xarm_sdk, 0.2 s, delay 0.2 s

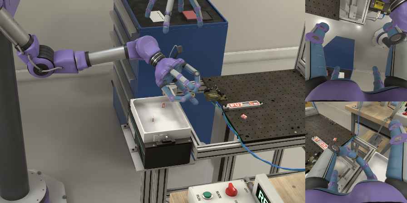R 793 -343 102, 66 -64 -40, -72 -39 -58, 5, tips 0 -12 162, 122 0 174, 0 13 162, -122 0 174. L 737 -31 270, 0 0 -100, -37 -93 0, 195, tips 0 110 179, 110 0 179, 0 -110 179, -110 0 179. Camera 494 -1884 1105, 8 83 -55, 100 -6 5
right.set_servo_cartesian([793.4, -343.0, 101.7, -124.7, -45.4, -107.6])
right.set_gripper_position(22)
right.move_thumb(0.0, -11.9, 162.3)
right.move_index(121.9, 0.0, 174.2)
right.move_middle(0.2, 12.8, 162.3)
right.move_ring(-122.2, 0.0, 174.0)
left.set_servo_cartesian([737.4, -31.0, 269.7, 179.9, 0.1, -21.7])
left.set_gripper_position(850)
left.move_thumb(0.0, 109.8, 178.8)
left.move_index(109.9, 0.0, 178.8)
left.move_middle(0.0, -109.9, 178.8)
left.move_ring(-109.9, 0.0, 178.8)

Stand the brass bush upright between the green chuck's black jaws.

right.set_servo_cartesian([812.6, -333.3, 100.9, -124.3, -52.9, -103.1])
right.set_gripper_position(0)
right.move_thumb(0.0, -9.5, 160.6)
right.move_index(121.6, 0.0, 174.4)
right.move_middle(0.2, 8.9, 159.8)
right.move_ring(-121.8, 0.0, 174.2)
left.set_servo_cartesian([737.4, -31.0, 269.6, 179.8, 0.1, -21.7])
